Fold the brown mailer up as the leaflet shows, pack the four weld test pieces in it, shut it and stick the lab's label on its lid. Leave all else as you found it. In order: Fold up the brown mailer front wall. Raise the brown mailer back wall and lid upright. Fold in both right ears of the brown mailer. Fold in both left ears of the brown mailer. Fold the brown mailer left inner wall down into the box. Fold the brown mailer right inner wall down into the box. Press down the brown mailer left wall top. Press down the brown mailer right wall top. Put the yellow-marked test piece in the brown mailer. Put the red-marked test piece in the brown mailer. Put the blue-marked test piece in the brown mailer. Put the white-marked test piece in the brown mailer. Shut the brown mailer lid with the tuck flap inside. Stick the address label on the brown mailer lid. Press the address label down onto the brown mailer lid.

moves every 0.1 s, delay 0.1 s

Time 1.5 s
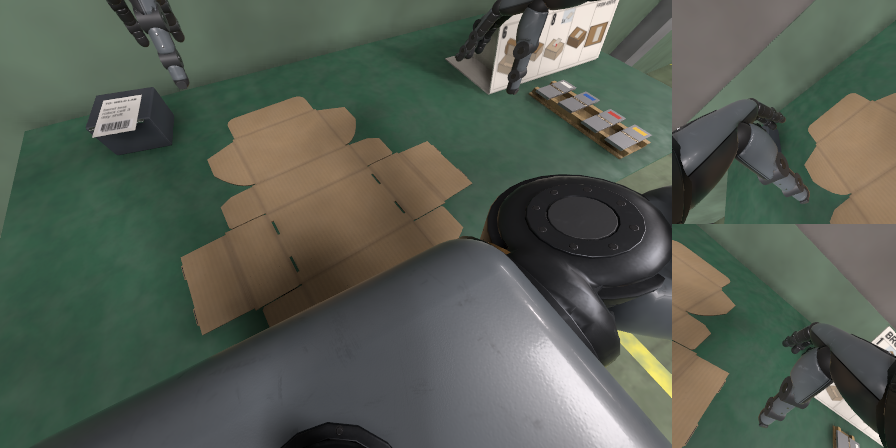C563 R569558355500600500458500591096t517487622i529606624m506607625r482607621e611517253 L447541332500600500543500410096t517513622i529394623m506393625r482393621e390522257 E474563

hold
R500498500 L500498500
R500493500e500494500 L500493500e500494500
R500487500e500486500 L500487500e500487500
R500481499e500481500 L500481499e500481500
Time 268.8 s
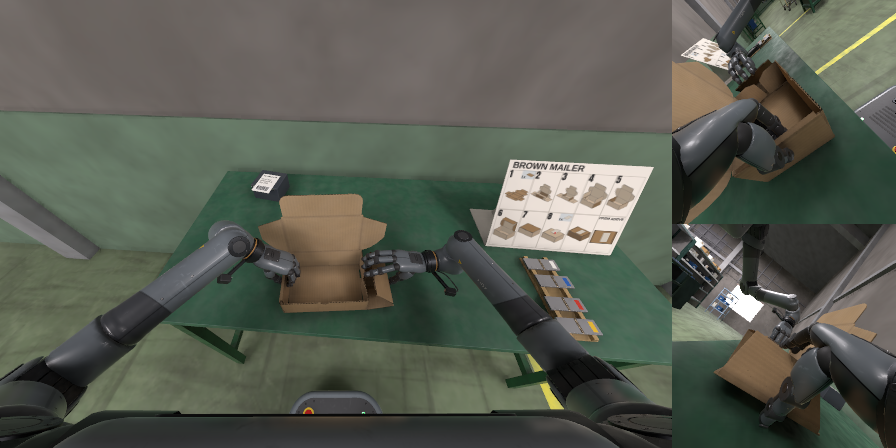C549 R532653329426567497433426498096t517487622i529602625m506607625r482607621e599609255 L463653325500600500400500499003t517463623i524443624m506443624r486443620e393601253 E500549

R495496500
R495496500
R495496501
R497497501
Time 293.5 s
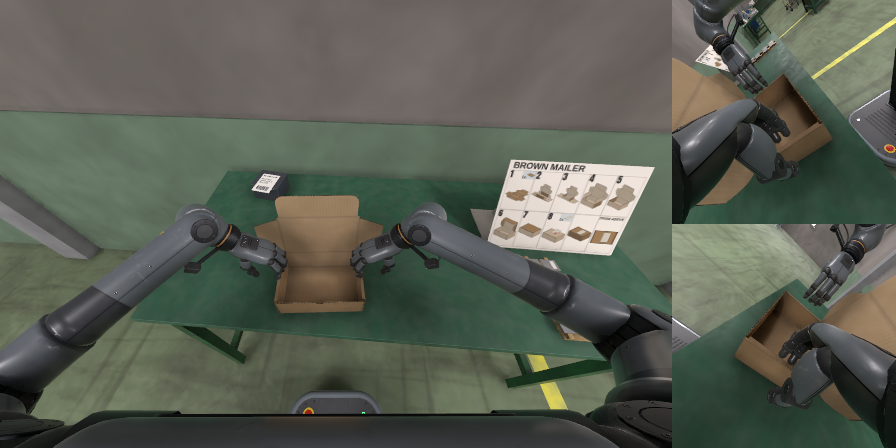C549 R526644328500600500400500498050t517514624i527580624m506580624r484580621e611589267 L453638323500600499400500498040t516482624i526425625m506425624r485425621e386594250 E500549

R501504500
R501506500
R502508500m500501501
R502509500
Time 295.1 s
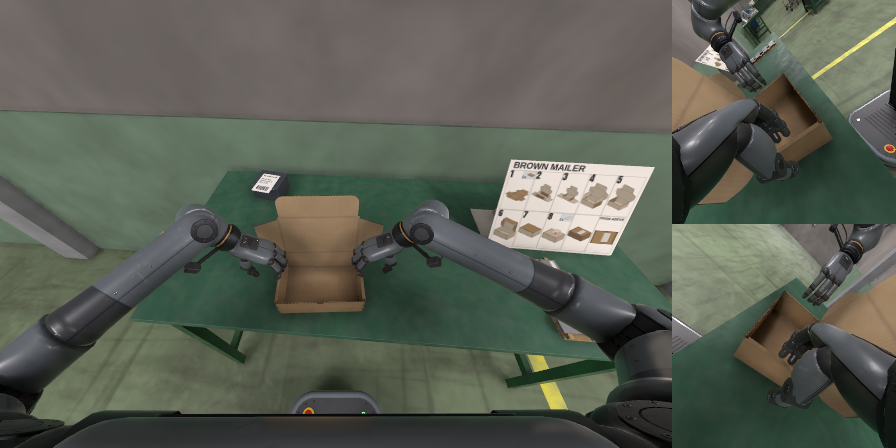C549 R527640328501600500400501499050t517514624i527580624m506580625r484580621e612587267 L453638323500600499400500498040t516482624i526425625m506425624r485425621e386594250 E500549

R526492496499512500500
R534495494500515500500
R537495494500516500500
R537495495500517500500
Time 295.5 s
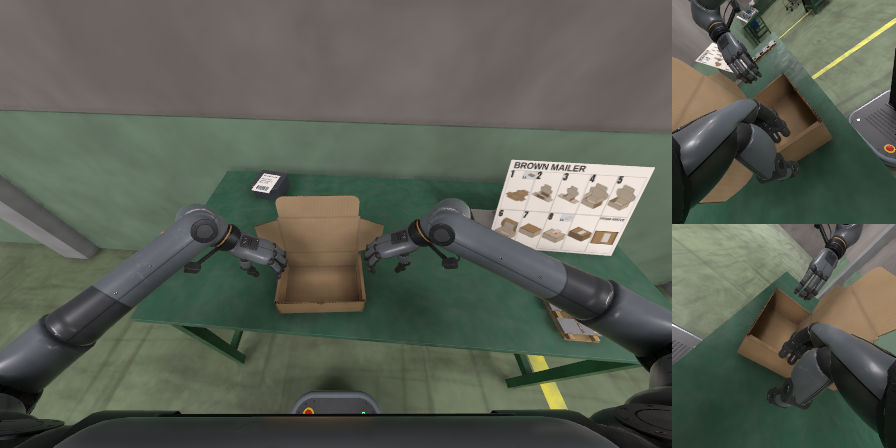C549 R538636326501600500401501516050t517514624i527580624m506580625r484580621e621580256 L453638323500600499400500498040t516482624i526425625m506425624r485425621e386594249 E500549

R536495495500517500500
R535495495499517500500
R535496495499516500500
R535496495500516499500
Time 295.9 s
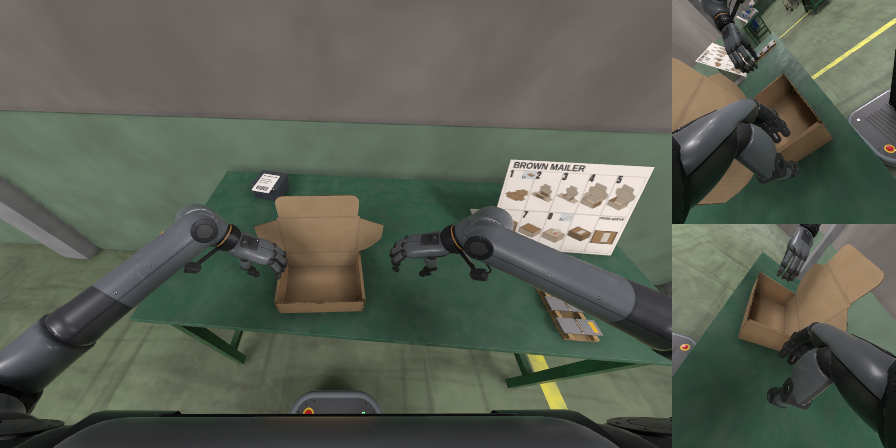C549 R554634324500600499409501541050t517514624i527580624m506580625r484580621e627568243 L453638323500600499400500498040t516482624i526425625m506425624r485425621e386594249 E500549

R535495495500517499500
R536494495500517500500
R536494495500517500500
R535495495500516500500e499474479
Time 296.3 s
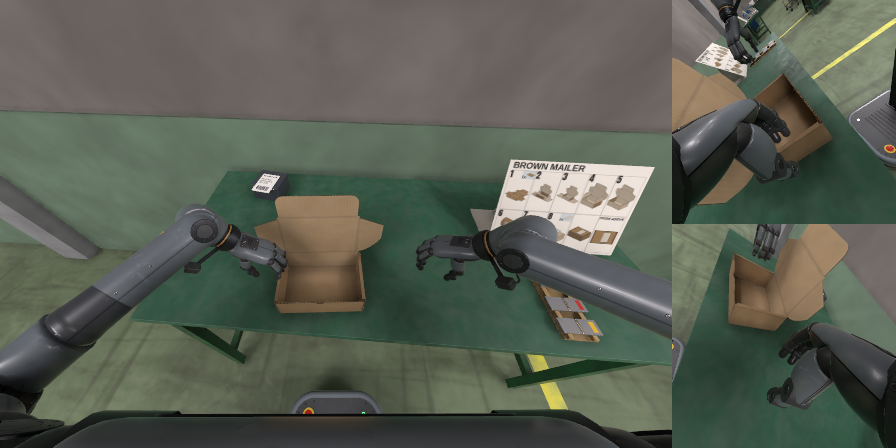C549 R570631322500600499422501563050t517514624i527580624m506580625r484580621e629551233 L453638323500600499400500498040t516482624i526425625m506425624r485425621e386594250 E500549

R535495495499516500500e499501470
R539497492499516499500e497516462 Le500502500
R543501488500515499500
R544502487500515499500
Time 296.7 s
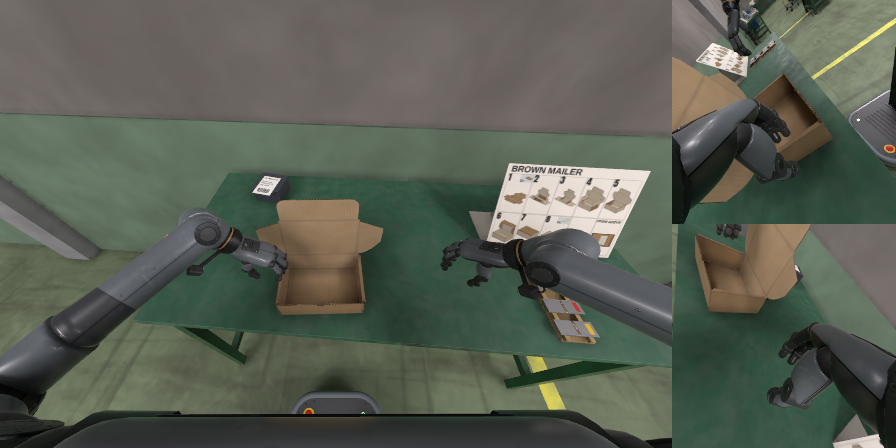C549 R586631319500600499439501580050t517514624i527580624m506580625r484580621e627556218 L453639323500600499400500498040t516482624i526425625m506425624r485425621e386595249 E500549

R544501488500515499500
R543503488499515499500
R542504489499515500500e490519475
R541504490500515500500
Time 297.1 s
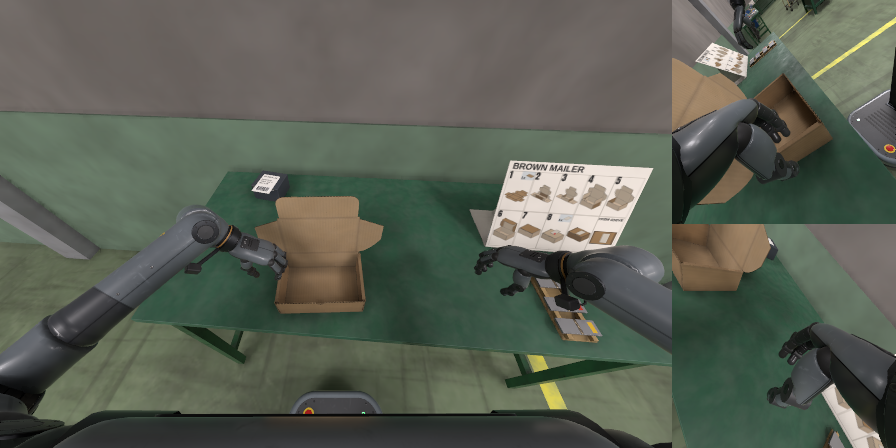C549 R605631313500600499459501591050t517514624i527580624m506580625r484580621e623562205 L453639323500600499400500498040t516482624i526425625m506425624r485425621e386594249 E500549

R542502489500514499500e488522480
R543501487499514499500e488521482
R543501487500515500500
R543501486500515500500
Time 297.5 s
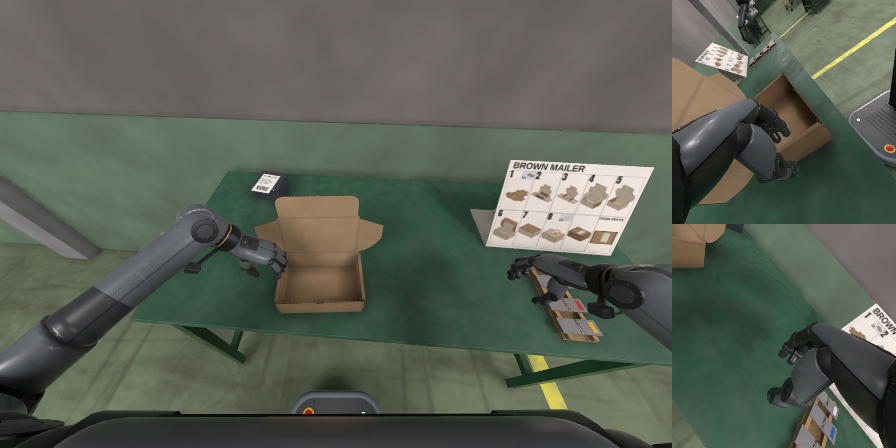C549 R623631308499600499480501598050t517514624i527580624m506580625r484580621e618569198 L453638323500600499400500498040t516482624i526425625m506425624r485425621e386594249 E500549

R543502486500515499500e490516490
R543502486500515499500
R542501487499514500500
R530500492499510500500
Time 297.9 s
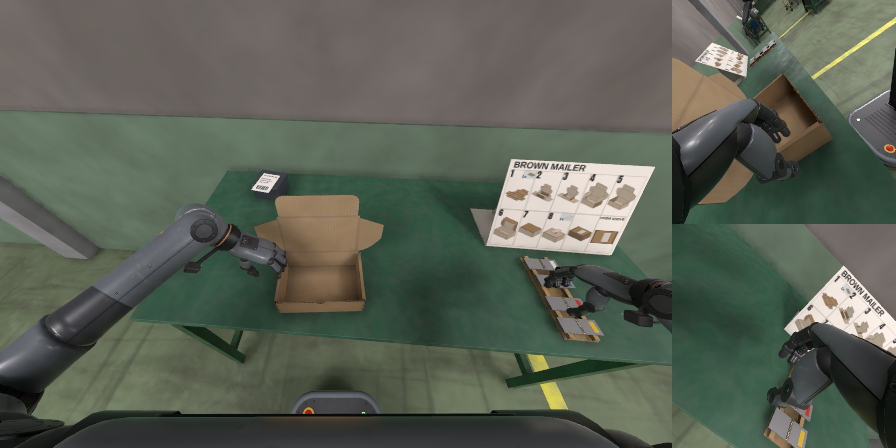C549 R642632302499600499503501600050t517514624i527580624m506580625r484580621e615573194 L453637323500600499400500498040t516482624i526425625m506425624r485425621e386594250 E500549

R512500497
hold
hold
hold
